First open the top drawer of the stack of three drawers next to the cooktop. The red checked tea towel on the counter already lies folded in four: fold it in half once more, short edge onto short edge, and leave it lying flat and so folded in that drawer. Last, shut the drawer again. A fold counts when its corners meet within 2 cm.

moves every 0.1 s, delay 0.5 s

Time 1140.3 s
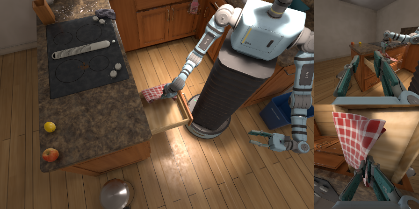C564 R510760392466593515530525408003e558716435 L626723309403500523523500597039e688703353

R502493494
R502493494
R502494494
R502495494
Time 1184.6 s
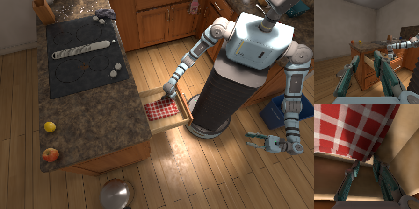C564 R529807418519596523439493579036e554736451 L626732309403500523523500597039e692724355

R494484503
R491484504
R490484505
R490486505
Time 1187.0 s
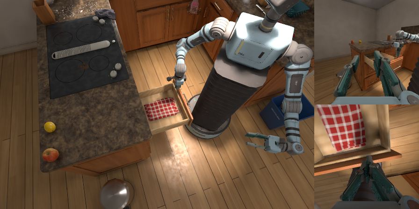C564 R539773420504600503495497600000e547727476 L626732309403500523523500597039e692724355

R513507505496519502500
R511507505496519502500
R509507507496518503500
R507508508496518503500
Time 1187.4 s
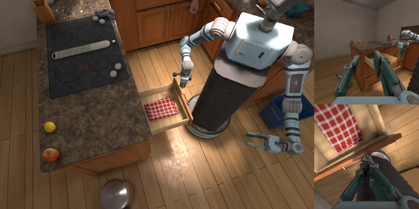C564 R547774422499600497522503598000e554728483 L626732309403500523523500597039e692724355

R504508509497518504500
R502509510497518505500
R501509511497518505500
R499509511496518506500
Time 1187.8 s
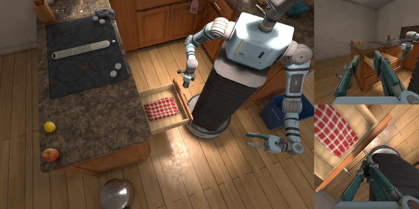C564 R552777424495599491548510587000e563730488 L626732309403500523523500597039e692724355

R497507510496517507500
R495506510496517507500
R494505509495517508500
R493504508495517508500
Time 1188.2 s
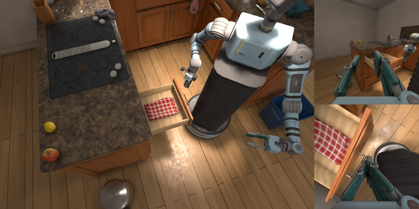C564 R555781428485598488571519568000e577729495 L626732309403500523523500597039e692724355

R493503506496514507500
R494502505497511506500
R497501503498506504500
R499500501499502502500
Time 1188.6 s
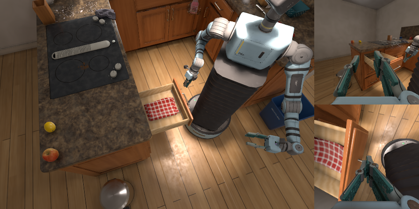C564 R553784432475596488582528550000e584728497 L626732309403500523523500597039e692724355

hold
R500500500
R500502500
R497512498
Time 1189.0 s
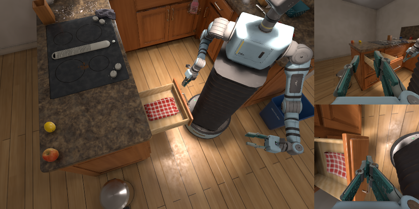C564 R551785435463592488587539530000e591727499 L626732309403500523523500597039e692724355

R492522496
R487521495
R484513495
R482506495499500501500
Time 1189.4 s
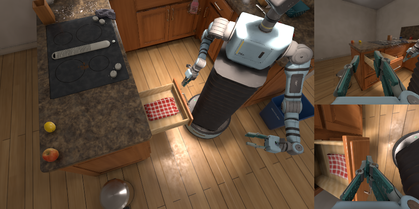C564 R550785435461591488587540528000e593727499 L626732309403500523523500597039e692724355

R480502494499500502500
R474500491499500504500
R468500489499500505500
R460499487498500506500
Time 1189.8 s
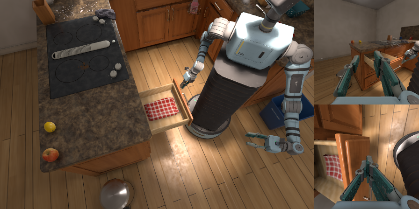C564 R547793434461591488587540528000e590729496 L626732309403500523523500597039e692724355

R455499485497500507500
R453500485497500507500
R454501485498500507500
R454501485498500507500
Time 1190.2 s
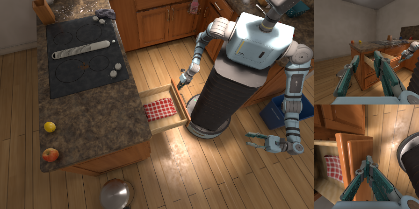C564 R539794431459590487586543527000e582730494 L626732309403500523523500597039e692724355

R454500485498500507500
R454500485498500507500
R454500486498500506500
R456500486498500506500
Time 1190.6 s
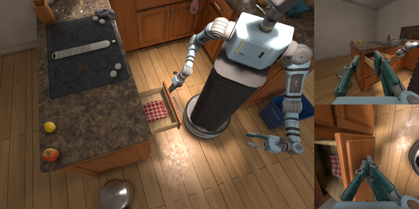C564 R521795425452586484582551526000e569731489 L626732309403500523523500597039e692724355

R456499485498500506500
R456500485498500506500
R458500486499500506500
R463501488499500505500
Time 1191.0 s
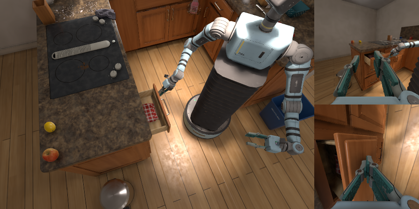C564 R502795419444581482577559524000e559732481 L626732309403500523523500597039e693724355

R468501489499500504500
R477501492499500502500
R485500495
R488501496
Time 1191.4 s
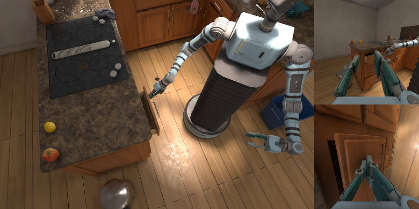C564 R482795413437575480572566522000e552732470 L626732309403500523523500597039e693724355

R489501496
R493501497
hold
hold
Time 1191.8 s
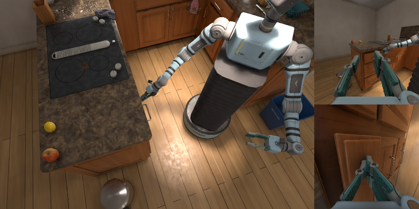C564 R468796408433571479568570521000e547731459 L626732309403500523523500597039e693724355

hold
R511492504500500499540
R524483507501500498540
R534478511501500497540
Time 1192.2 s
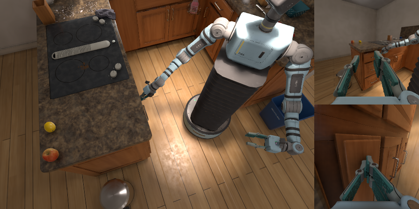C564 R464796407433571479568570521000e544730455 L626732309403500523523500597039e692724355

R537477512501500497540
R537476513501500497536
R536476512501500496500
R532479510
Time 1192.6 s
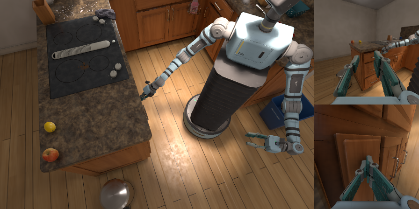C564 R466795407433572479568570521002e545730457 L626732309403500523523500597039e692724355

R525483508501500497500
R514491505
R505498502
hold
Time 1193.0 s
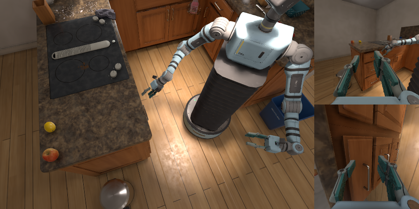C564 R481784412436574480571567522068e548728474 L626732309403500524524500597039e692724355

hold
hold
hold
hold
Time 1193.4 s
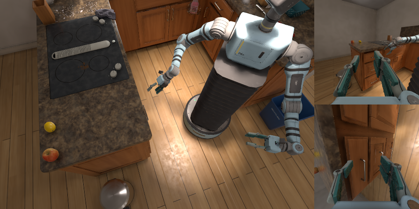C564 R492777416439577481573564523073e547724483 L626732309403500523523500597039e692724355

hold
hold
hold
hold
